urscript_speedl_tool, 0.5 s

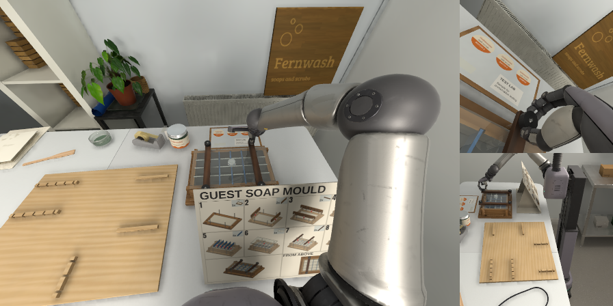R 94 460 477, 0 100 -1, 22 1 98, 18, tips 11 24 104, 20 55 105, 5 55 104, -8 35 48. Base. Head -6 49. Camera 562, 0 75 66, 100 0 0

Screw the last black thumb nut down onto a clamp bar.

speedl(in_tool([0.002, -0.003, -0.001, 0.00, 0.01, 1.89]), a=5)
rq_move(245)
set_thumb([0.000, 0.000, 0.000])
set_index([0.000, 0.000, 0.000])
set_middle([0.000, 0.000, 0.000])
set_ring([-0.002, 0.002, -0.001])
set_base([0.000, 0.000, 0.000])
set_head([0.00, 0.00])
